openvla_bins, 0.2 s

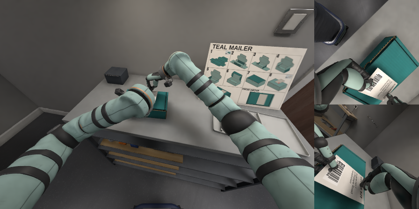R -30 -76 542, -12 65 75, -88 -42 22, 0, tips 11 42 102, 18 37 103, 3 39 104. L -45 -9 482, 12 -48 87, 2 -87 -48, 0, tips 13 -33 104, 18 -42 105, 4 -41 105. Base. Head 0 31. Camera 1268, 0 -70 -71

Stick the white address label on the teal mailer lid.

126 130 131 128 128 128 0 128 128 128 128 128 128 128 128 128 128 129 129 128 128 128 0 128 128 128 128 128 128 128 128 128 128 128 128 128 128
